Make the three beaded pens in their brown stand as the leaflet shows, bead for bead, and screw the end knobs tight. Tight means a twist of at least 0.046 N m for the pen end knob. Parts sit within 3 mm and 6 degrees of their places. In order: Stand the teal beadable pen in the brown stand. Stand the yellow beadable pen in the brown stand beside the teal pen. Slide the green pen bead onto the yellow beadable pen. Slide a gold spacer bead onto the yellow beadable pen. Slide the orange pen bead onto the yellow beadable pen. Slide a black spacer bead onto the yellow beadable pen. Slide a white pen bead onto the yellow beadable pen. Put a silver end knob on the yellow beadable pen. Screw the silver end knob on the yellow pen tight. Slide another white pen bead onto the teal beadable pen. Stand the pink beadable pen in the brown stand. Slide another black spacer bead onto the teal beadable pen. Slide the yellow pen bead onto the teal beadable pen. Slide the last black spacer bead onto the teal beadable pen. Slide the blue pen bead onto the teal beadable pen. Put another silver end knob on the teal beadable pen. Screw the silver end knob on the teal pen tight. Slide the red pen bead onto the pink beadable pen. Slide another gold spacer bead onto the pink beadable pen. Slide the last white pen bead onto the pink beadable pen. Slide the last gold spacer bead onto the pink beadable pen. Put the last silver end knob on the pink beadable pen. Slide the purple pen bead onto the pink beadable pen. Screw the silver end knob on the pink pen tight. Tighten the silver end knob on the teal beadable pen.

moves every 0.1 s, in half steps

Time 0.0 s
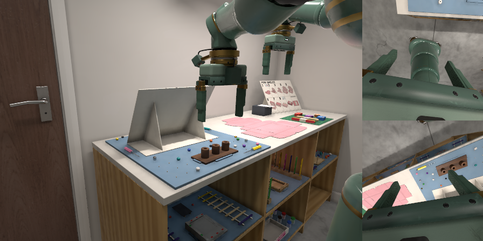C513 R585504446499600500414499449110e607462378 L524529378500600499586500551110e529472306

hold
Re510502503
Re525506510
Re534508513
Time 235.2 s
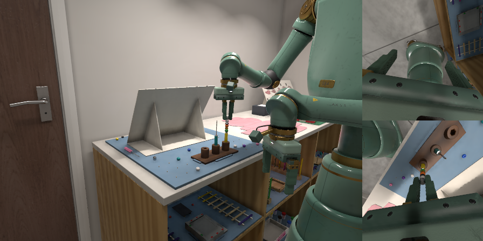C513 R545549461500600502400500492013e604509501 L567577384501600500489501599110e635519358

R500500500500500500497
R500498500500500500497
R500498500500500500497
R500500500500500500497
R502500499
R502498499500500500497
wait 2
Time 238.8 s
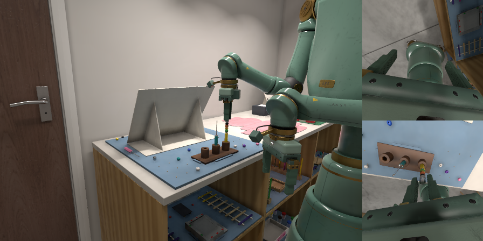C513 R548550461502600501544498590021e614517471 L567577384501600500489500599110e635519358

hold
hold
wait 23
Re495500521
Re488498557
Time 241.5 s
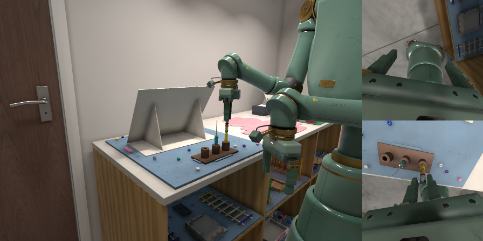C513 R548550461502600501543498590021e614517473 L567577383501600500489500599110e635519358

Re481494579
Re479488578
Re477484572
Re475480568
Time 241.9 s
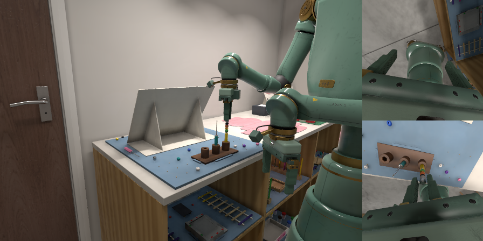C513 R548550461502600502543498590021e609514489 L567577384501600500489500599110e635519358

Re474476564
Re473472561
Re471470557
Re479476542
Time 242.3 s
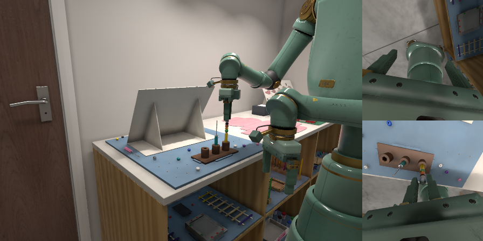C513 R548550461502600502543498590021e603509502 L567577384501600500489501599110e635519358

hold
hold
hold
R500500500500496500500
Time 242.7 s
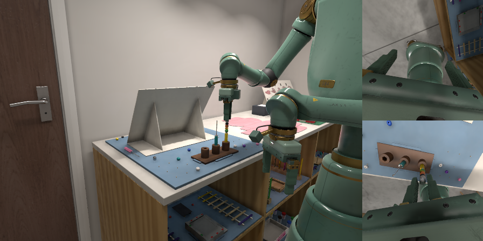C513 R548550461502600501544498590021e602507504 L567577384501600500489501599110e635519358

R500500500500474500500
R500498500500450500500
R502498499499440498500
R500500500499438498500
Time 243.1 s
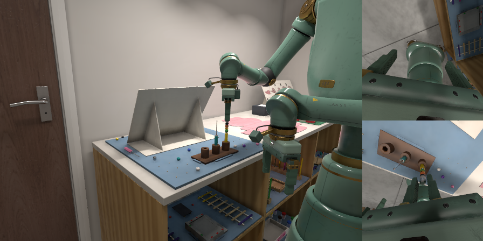C513 R548550462502600502514498599021e601506506 L567577384501600500489501599110e635519358

R500500500500438500500
R500498500500438500500
R502498499500438500500
R502500499499440498500
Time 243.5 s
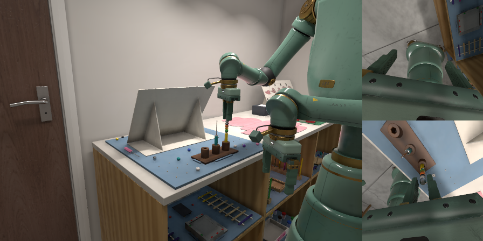C513 R547550462501600502469498595021e601506506 L567577384501600500489501599110e635519358

R500500500499442498500
R500498500500464500500
hold
R500500500
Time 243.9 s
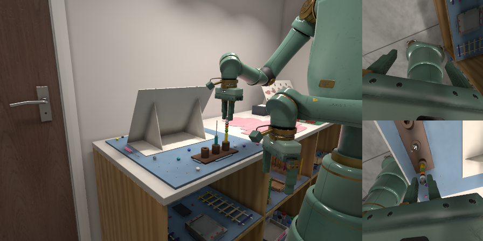C513 R547549462501600503444498583021e600506506 L567577384501600500489501599110e635519358

hold
hold
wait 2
R501498502500500500497
R501498502500500500497
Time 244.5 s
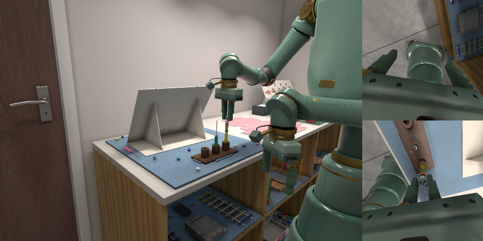C513 R547550462501600503444498583019e600506506 L567577384501600500489501599110e635519358

R500500500500500500497
R500500500500500500497
R502500499500500500497
R502498499500500500497
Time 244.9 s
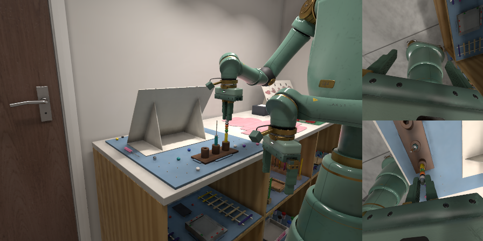C513 R547550462501600503444498583013e600506506 L567577384501600500489501599110e635519358

R500500500500500500497
hold
R500498500500500500497
hold
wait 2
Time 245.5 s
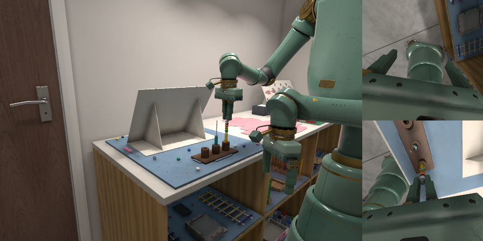C513 R547550462501600503444499583012e600506506 L567577384501600500489501599110e635519358

hold
hold
hold
R502500499500500500497
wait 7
R500500500500514500500
R500500500500538500500
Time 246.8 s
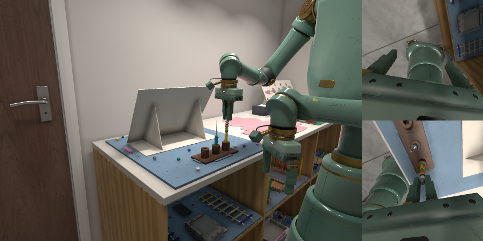C513 R547550462501600503447499585012e601506505 L567577384501600500489501599110e635519358

R500498500500556500500
R500498500501562502500
R502500499501562502500
R502500499501562502500
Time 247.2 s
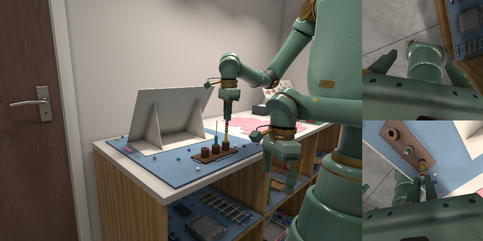C513 R547550462502600502483498598012e604509501 L567577384501600500489501599110e635519358

R500500500501562502500
R500500500500562500500
R502500499500560500500
R502500499501546502500
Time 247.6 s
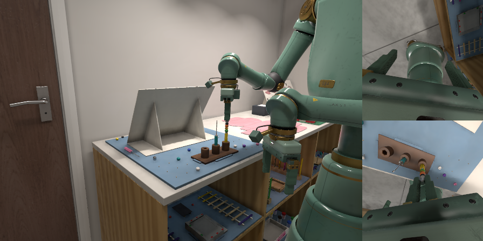C513 R548550461502600501534499594012e607512495 L567577384501600500489501599110e635519358

R500500500500522500500
R500500500502506499500
hold
hold
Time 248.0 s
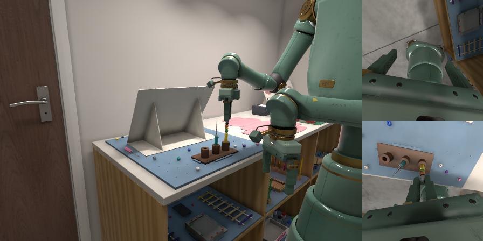C513 R548550461502600501544498590012e607513494 L567577384501600500489501599110e635519358

R500500500500500500509
hold
hold
hold
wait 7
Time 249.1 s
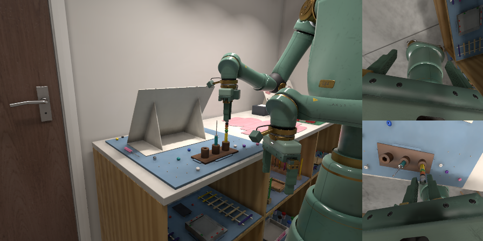C513 R548550461502600501544498590021e607513494 L567577384501600500489501599110e635519358

R502498499500486500500
R502498499500462500500
R501500502500444500500
R501500502499438498500
